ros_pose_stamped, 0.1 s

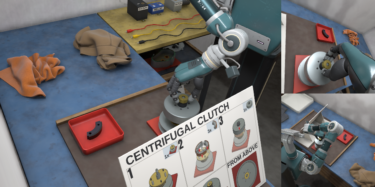R 448 18 163, 0 0 -100, 72 -69 0, 27, tips 15 26 124, 24 67 126, 5 67 125, -10 43 56, -22 42 51. Base. Camera 1017 378 743, -54 -52 -66, -73 68 6
pose: {position: {x: 0.4483, y: 0.0177, z: 0.1630}, orientation: {x: 0.920, y: 0.391, z: -0.001, w: 0.000}}
gripper: {position: 0.0268}
thumb: {thumb_x: 0.0150, thumb_y: 0.0255, thumb_z: 0.1243}
index: {index_x: 0.0243, index_y: 0.0673, index_z: 0.1256}
middle: {middle_x: 0.0052, middle_y: 0.0674, middle_z: 0.1247}
ring: {ring_x: -0.0104, ring_y: 0.0428, ring_z: 0.0559}
little: {little_x: -0.0222, little_y: 0.0419, little_z: 0.0510}
base: {forward: 0.0000, left: 0.0000, turn_left: 0.000}

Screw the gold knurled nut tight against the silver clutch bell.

pose: {position: {x: 0.4480, y: 0.0167, z: 0.1626}, orientation: {x: 0.780, y: 0.626, z: -0.001, w: 0.000}}
gripper: {position: 0.0394}
thumb: {thumb_x: 0.0150, thumb_y: 0.0194, thumb_z: 0.1242}
index: {index_x: 0.0243, index_y: 0.0733, index_z: 0.1255}
middle: {middle_x: 0.0063, middle_y: 0.0734, middle_z: 0.1247}
ring: {ring_x: -0.0094, ring_y: 0.0398, ring_z: 0.0589}
little: {little_x: -0.0212, little_y: 0.0399, little_z: 0.0560}
base: {forward: -0.0001, left: 0.0000, turn_left: 0.000}
